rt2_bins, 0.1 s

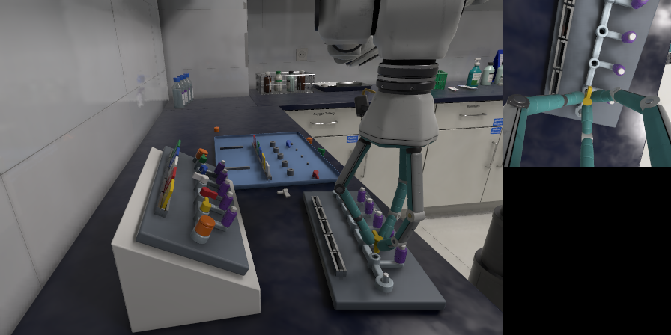R 551 104 68, -1 -1 -100, -81 59 0, 7, tips 0 -10 198, 9 5 198, -8 4 198. Base. Camera 827 387 326, -29 -88 -38, -95 32 -2

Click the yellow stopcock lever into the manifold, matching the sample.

0 128 127 127 129 130 126 235 128 128 128 128 128 128 128 128 128 128 128 128
